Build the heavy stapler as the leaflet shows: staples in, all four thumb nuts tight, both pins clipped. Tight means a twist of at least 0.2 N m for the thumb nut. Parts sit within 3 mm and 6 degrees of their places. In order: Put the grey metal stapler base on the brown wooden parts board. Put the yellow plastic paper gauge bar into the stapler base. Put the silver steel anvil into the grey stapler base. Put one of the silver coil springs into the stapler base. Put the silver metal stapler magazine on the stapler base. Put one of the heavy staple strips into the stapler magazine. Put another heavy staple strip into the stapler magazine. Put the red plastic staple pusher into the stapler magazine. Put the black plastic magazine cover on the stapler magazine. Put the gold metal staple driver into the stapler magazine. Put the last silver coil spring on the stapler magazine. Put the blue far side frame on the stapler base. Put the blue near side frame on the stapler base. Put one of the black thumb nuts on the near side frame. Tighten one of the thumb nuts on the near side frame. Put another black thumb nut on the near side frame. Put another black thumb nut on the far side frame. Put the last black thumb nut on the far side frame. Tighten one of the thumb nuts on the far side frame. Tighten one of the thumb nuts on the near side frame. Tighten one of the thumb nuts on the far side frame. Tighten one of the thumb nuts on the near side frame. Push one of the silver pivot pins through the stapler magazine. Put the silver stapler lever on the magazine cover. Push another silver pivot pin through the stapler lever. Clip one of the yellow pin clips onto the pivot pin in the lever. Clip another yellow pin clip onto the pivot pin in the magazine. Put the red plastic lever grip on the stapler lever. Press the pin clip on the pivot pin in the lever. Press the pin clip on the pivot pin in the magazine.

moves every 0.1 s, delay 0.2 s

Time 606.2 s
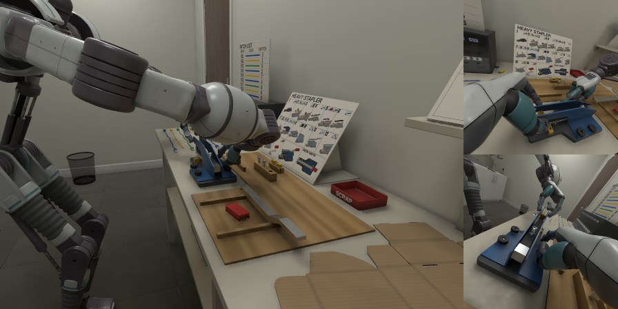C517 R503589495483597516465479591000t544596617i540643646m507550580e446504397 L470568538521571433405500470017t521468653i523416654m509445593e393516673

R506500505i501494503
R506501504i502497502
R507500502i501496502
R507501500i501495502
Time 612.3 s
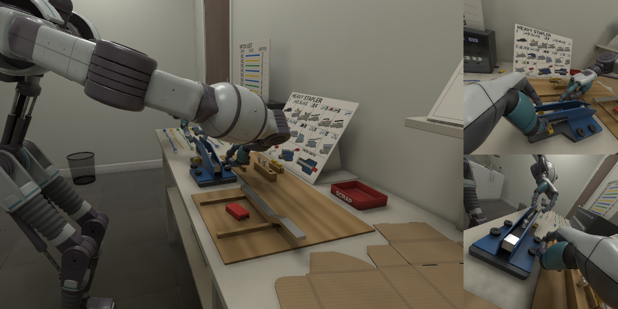C517 R511589494483597516466479592000t544596617i539636650m507550580e449504401 L470568537521571433405500470017t521468653i523416654m509445593e393516673

R497501491
R495500491i504498500
R493500492
R492499494i502501500
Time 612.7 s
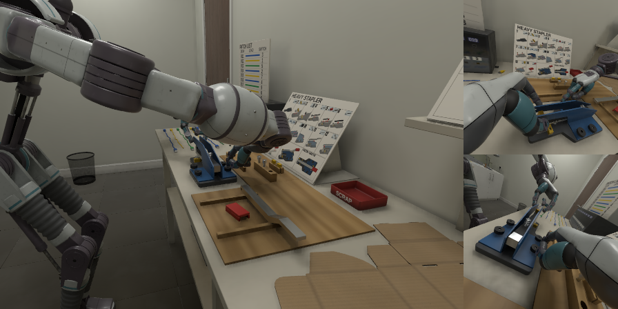C517 R511590491483597516467479592000t544596617i538635650m507550580e448504399 L470569537521571433405500470017t521468653i523416654m509445593e393516673

R492500497i499503499
R492500499e498496496
R493500501i498502499
R493500503
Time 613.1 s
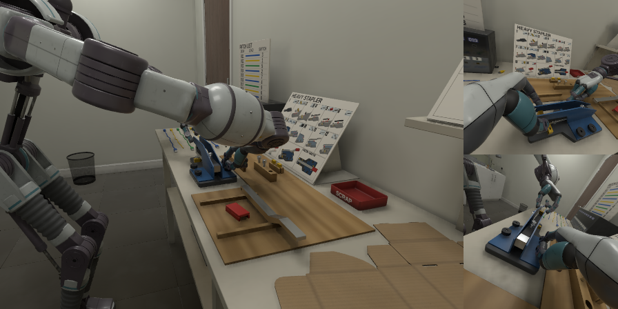C517 R508590488483597516466479592000t544596617i542634650m507550580e446504396 L470568537521571433405500470017t521468653i523416654m509445593e393516673

R492500505
R492500507i500504499
R493500508i501507498
R494501509i502510497
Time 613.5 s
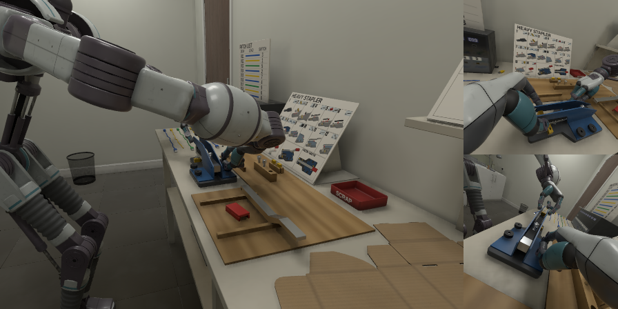C517 R505590489483597516466479592000t544596617i539631651m507550580e445503395 L470568537521571433405500470017t521468653i523416654m509445593e393516673

R494502510i502511497
R494502512
R494502513i502514496
R496502514i501517495
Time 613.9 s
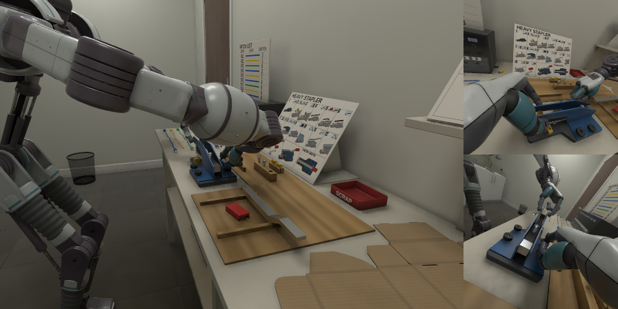C517 R504589490483597517466478591000t544596617i538625653m507550580e445503395 L470568537521571433405500470017t521468653i523416654m509445593e393516673

R498502514i501520493
R501501514i499518493
R505500510i497512494
R505501507i498505498
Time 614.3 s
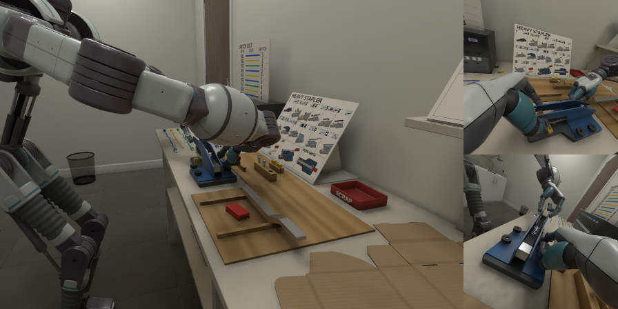C517 R502589494482597517464478591000t544596617i543634651m507550580e446504396 L469568537521571433405500470017t521468653i523416654m509445593e393516673

R505500505i499496502
R506499504i499492504e505497505
R507499503i500492503
R507500501i500497501
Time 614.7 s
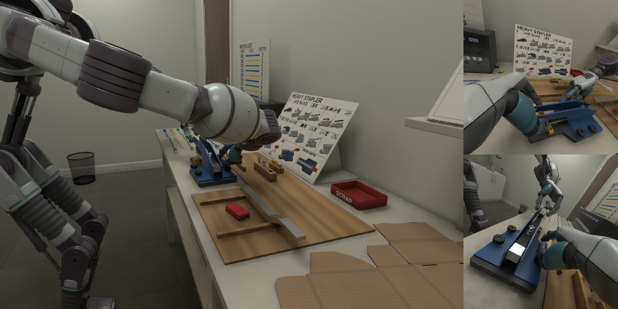C517 R504590497483597516465479591000t544596617i540644646m507550580e447504399 L470568538521571433405500470017t521468653i523416654m509445593e393516673

R507501500i500497501
R508501498i499496501
R508501497i498495502
R508501497i499494502
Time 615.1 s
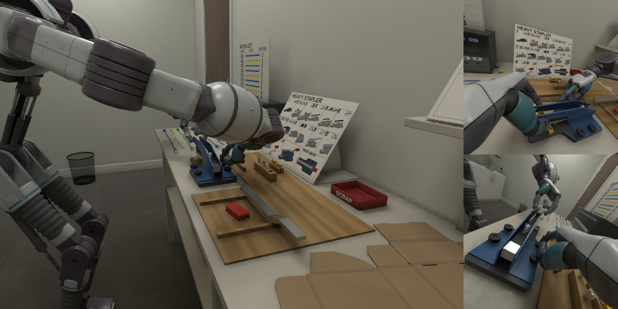C517 R506589498483597516466479591000t544596617i541640648m507550580e449504401 L470568538521571433405500470017t521468653i523416654m509445593e393516673

R508501498
R510500497i500495502
R510500496i500497501
R506500497i500501500
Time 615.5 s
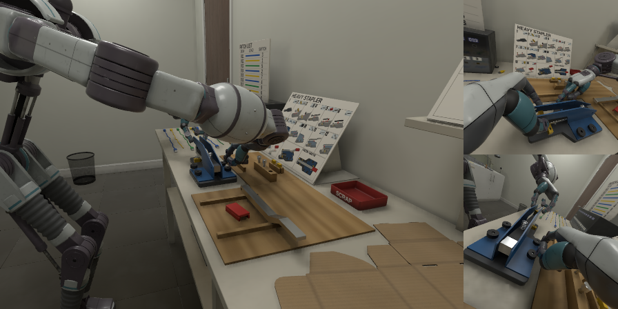C517 R510590497483597516466479592000t544596617i539636649m507550580e450505402 L470568537521571433405500470017t521468653i523416654m509445593e393516673

R502500499i500502499
Ri501503499
hold
hold
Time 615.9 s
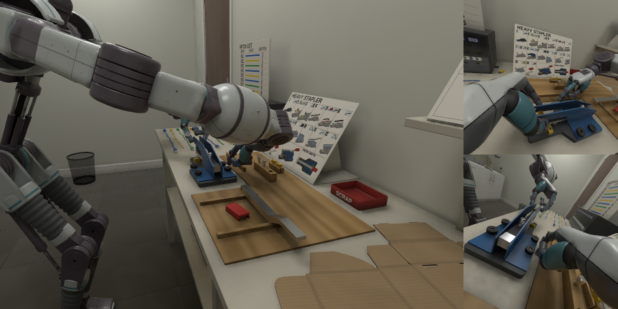C517 R512590496483597516466479592000t544596617i540634650m507550580e451505403 L470568537521571433405500470017t521468653i523416654m509445593e393516673

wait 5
R500494500
R501486499e500490497
R502472497
R502462494
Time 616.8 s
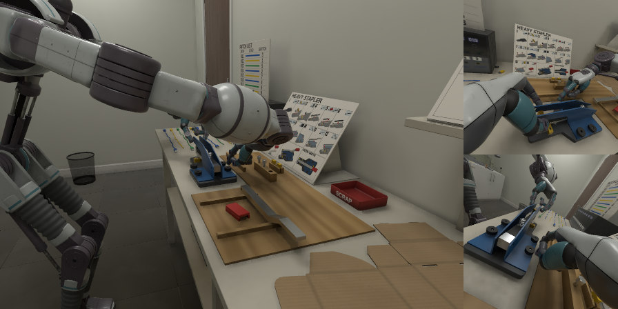C517 R512589496483597516466479591000t544596617i540636650m507550580e451505403 L470568537521571433405500470017t521468653i523416654m509445593e393516673

R501456489e496479486
R498456484500501500500
R489462482500504499500
R479472480500509498500e471483461
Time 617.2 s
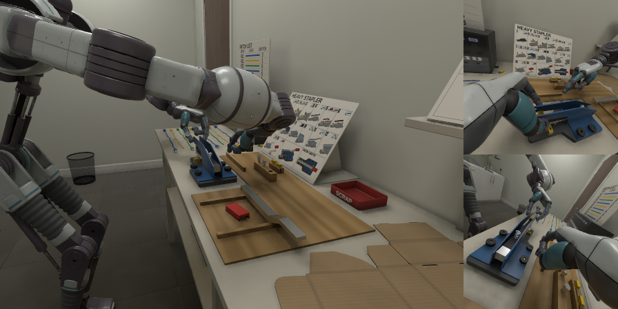C517 R513575494483597516466479592000t544596617i540636650m507550580e450498399 L470568537521571433405500470017t521468653i523416654m509445593e393516673

R469484478501513497500
R463491478502516496500
R460497480502517495500e447490451
R460497483502518495500
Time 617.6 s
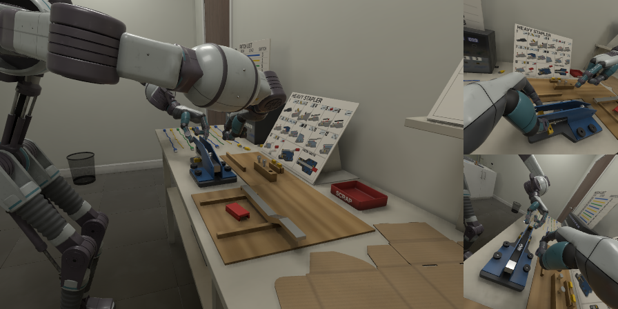C517 R506563486488598517475480595000t544596617i540636650m507550580e439490385 L470568537521571433405500470017t521468653i523416654m509445593e393516673

R459499486501518496500
R458502489501518497500
R458503492501518497500
R458504493500518496500
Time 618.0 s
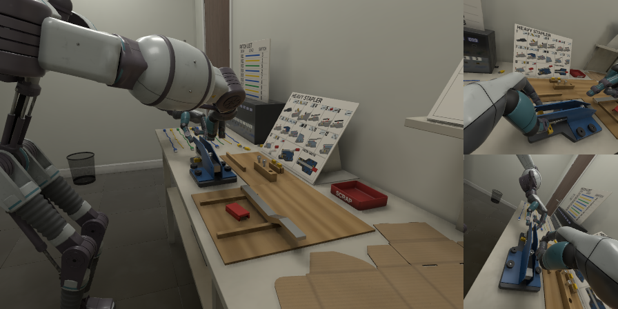C517 R490562479500598520498480598000t544596617i540636650m507550580e417486367 L470568537521571433405500470017t521468653i523416654m509445593e393516673

R459505495500518496500
R460508497500516497500
R468518500501511498500
R476530503501506499500
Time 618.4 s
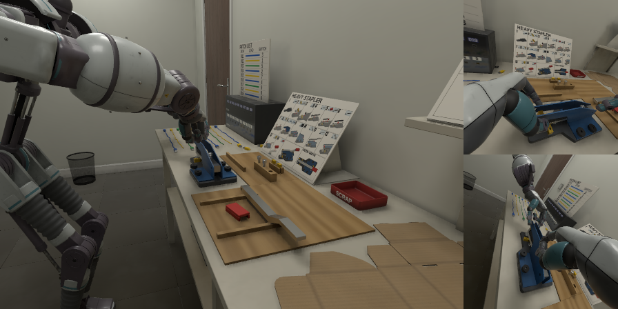C517 R474563476510598518522480595000t544596617i540636650m507550580e398483357 L470568537521571433405500470017t521468653i523416654m509445593e393516673

R485537505e505505502
R491535505
R497529503
R498525501
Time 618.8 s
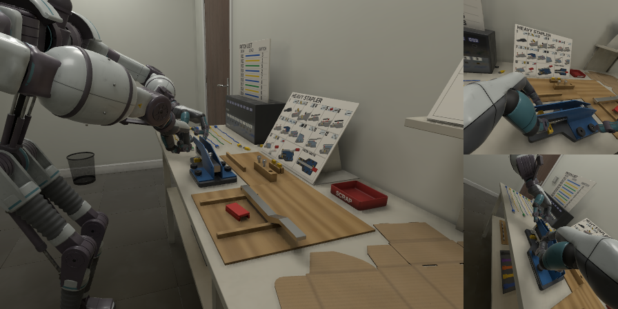C517 R463574477513598518533479592000t544596617i540636650m507550580e392484355 L469568537521571433405500470017t521468653i523416654m509445593e393516673

R499517500
R500510500
R500504501
hold
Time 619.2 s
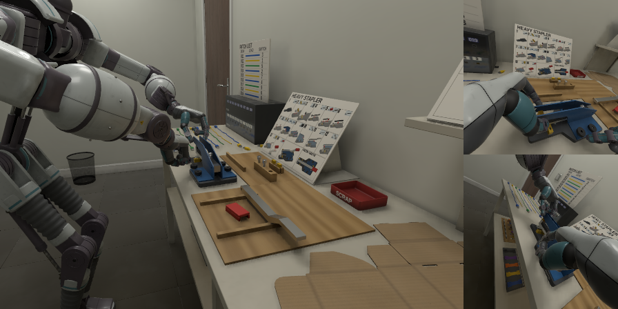C517 R462584478513598518532479592000t544596617i540636650m507550580e396487357 L470568537521571433405500470017t521468653i523416654m509445593e393516673

R500500500
hold
hold
hold
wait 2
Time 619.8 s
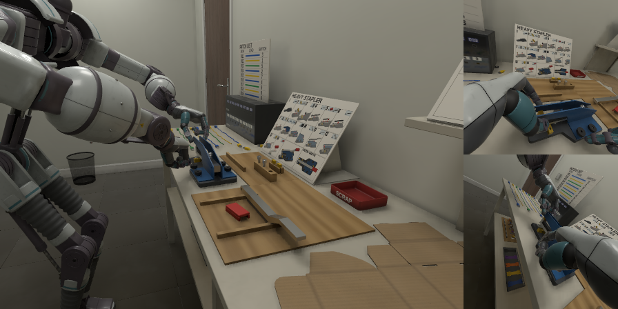C517 R462585478513598518532479592000t544596617i540636650m507550580e396487357 L470568537521571433405500470017t521468653i523416654m509445593e393516673

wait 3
R500501500
R500502501
R499503501
R499504500
R499504499
R500504499
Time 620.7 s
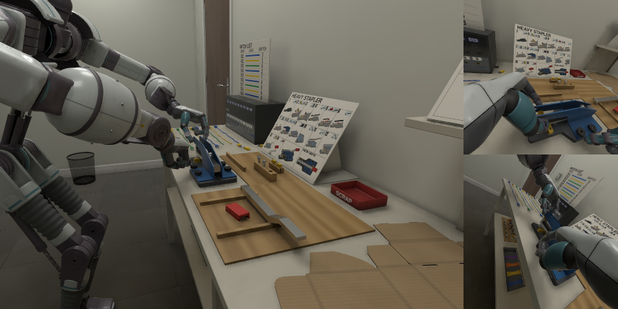C517 R462586478513598518532479592000t544596617i540636650m507550580e397488357 L470568537521571433405500470017t521468653i523416654m509445593e393516673

R500503500
hold
R501501504
R502501508
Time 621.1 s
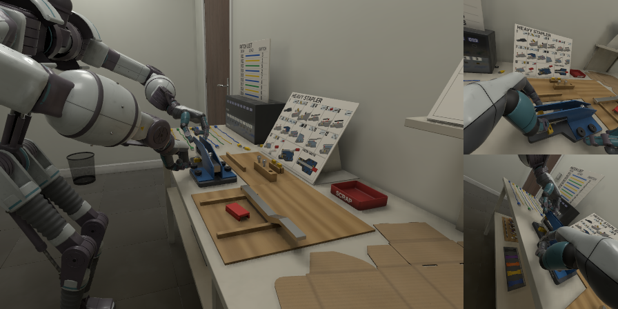C517 R462587478513597518532479592000t544596617i540636650m507550580e397488357 L470568537521571433405500470017t521468653i523416654m509445593e393516673

R504501509
R506500508
R506500506
R505500506
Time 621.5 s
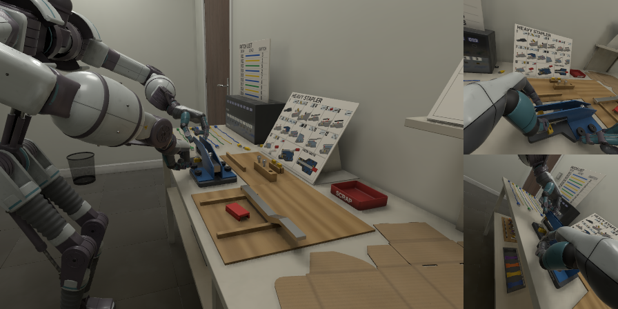C517 R463588481513598518532479592000t544596617i541636650m507550580e399489358 L470568537521571433405500470017t521468653i523416654m509445593e393516673

R505500506i498501500
R506500506
R507500504i498502499
R508500503i497502499e507498503
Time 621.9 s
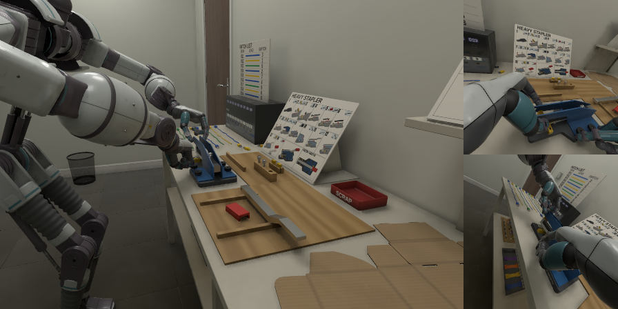C517 R464588483513598518532479592000t544596617i542635650m507550580e402490359 L469568537521571433405500470017t521468653i523416654m509445593e393516673

R508499501
R509499500
R509500499
R510500497i497499501
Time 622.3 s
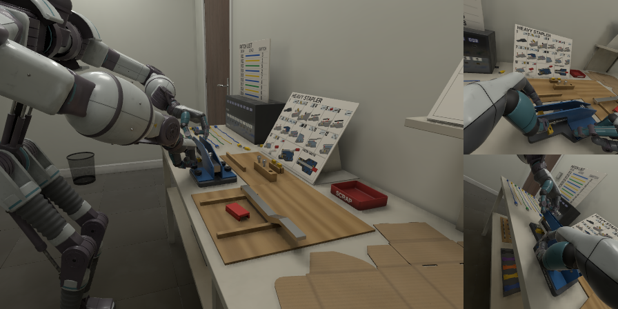C517 R467588485513598518532479593000t544596617i541638649m507550580e405490361 L470568537521571433405500470017t521468653i523416654m509445593e393516673

R509500495i497498501
R507500494i497497502
R505501493i498495502
R504501492
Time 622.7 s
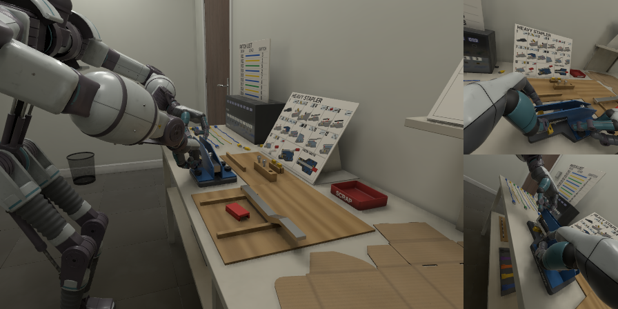C517 R470587484513597518532479592000t544596617i539640648m507550580e406490361 L470568537521571433405500470017t521468653i523416654m509445593e393516673

R503501491i500495502
R501501491i500494502
R499501492i501494502
R497501492i502493502
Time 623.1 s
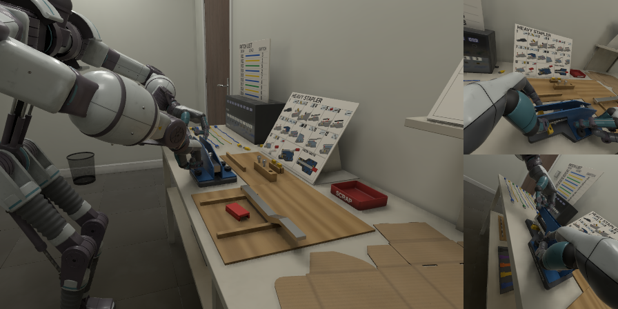C517 R472588481514597518532479592000t544596617i538639649m507550580e405489361 L470568537521571433405500470017t521468653i523416654m509445593e393516673

R496501492i502493502
R496500493i503494502
R495500494
R494500494i504497501
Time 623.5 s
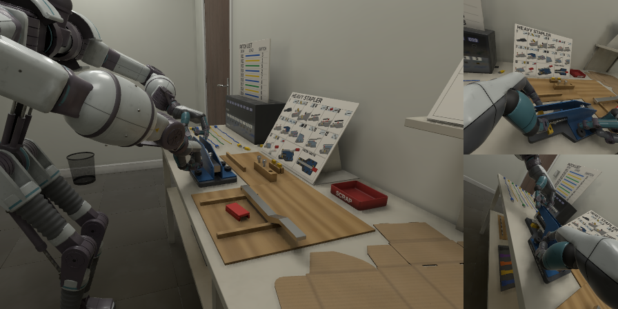C517 R471588478514597518533479592000t544596617i538635650m507550580e403489360 L470568537521571433405500470017t521468653i523416654m509445593e393516673

R493501495i503499500
R492500496i503501500
R490500497i503502499
R489501498i503502499
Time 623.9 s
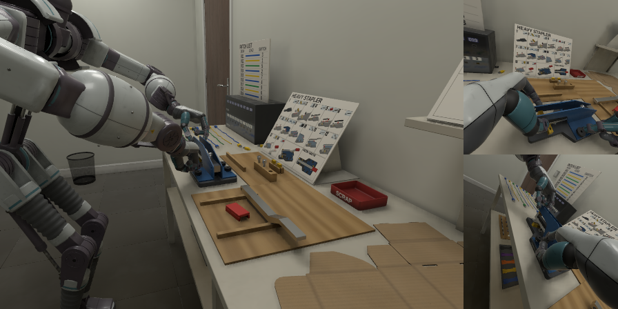C517 R470588476514597518533479592000t544596617i539631651m507550580e400488358 L470568537521571433405500470017t521468653i523416654m509445593e393516673

R490501500i500503499
R491500503i499503499
R492500505i498503499
R494500506
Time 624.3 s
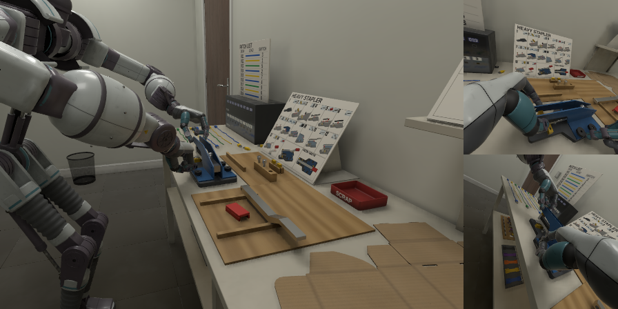C517 R466588476514597518532479592000t544596617i542634650m507550580e398488357 L470568537521571433405500470017t521468653i523416654m509445593e393516673

R496500507
R497500509
R499500510
R500500510i501505498
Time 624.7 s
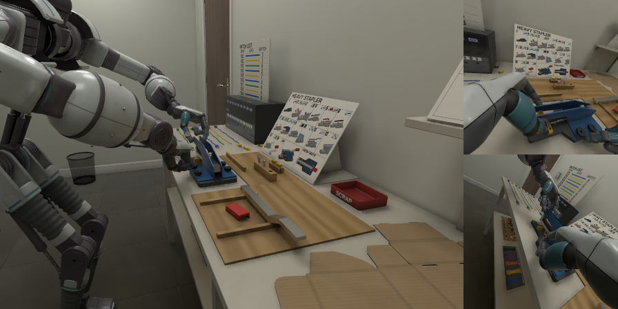C517 R463588477514597518532479592000t544596617i539632651m507550580e397488357 L470568537521571433405500470017t521468653i523416654m509445593e393516673

R502500509i501506498
R503500507i500506498
R504500506
R504499506i499505499
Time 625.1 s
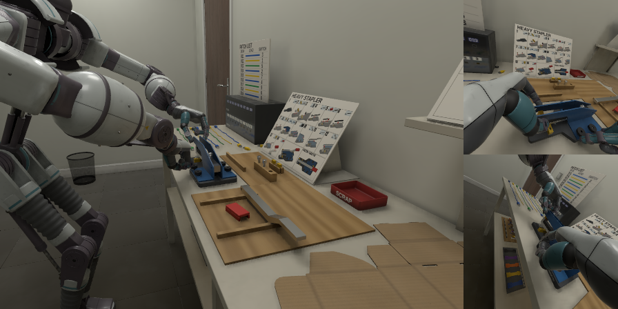C517 R463588481513598518532479592000t544596617i541634650m507550580e400489358 L470568537521571433405500470017t521468653i523416654m509445593e393516673

R505499506
R506499505i498503499e508499503
R507500504
R507500503i498499500
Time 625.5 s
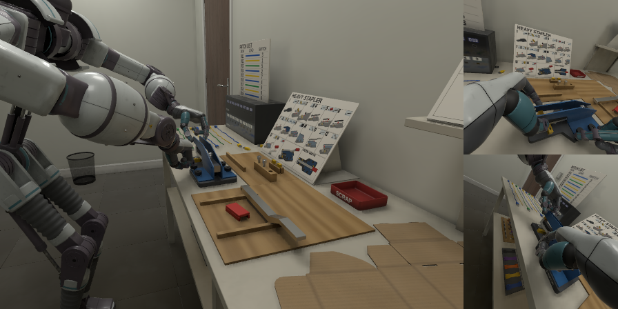C517 R465588484513598518532479592000t544596617i541640649m507550580e402490360 L470568537521571433405500470017t521468653i523416654m509445593e393516673

R507500502i499500500
R507500501i499499501
R505501500i499498501
hold
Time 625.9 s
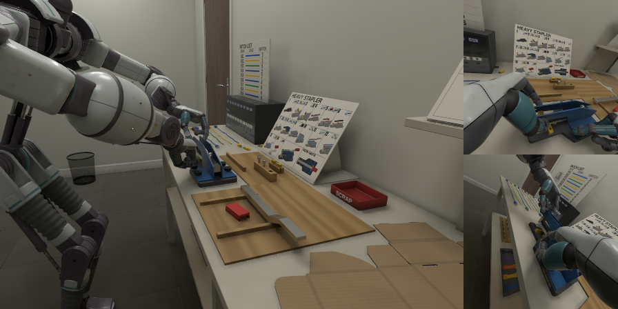C517 R467587485513597518532479592000t544596617i540640648m507550580e405490361 L470568537521571433405500470017t521468653i523416654m509445593e393516673

Ri500499500
Ri500497501
Ri500496501
Ri500495502
Ri500495502
R503500498i500495502
R506501497i500494502
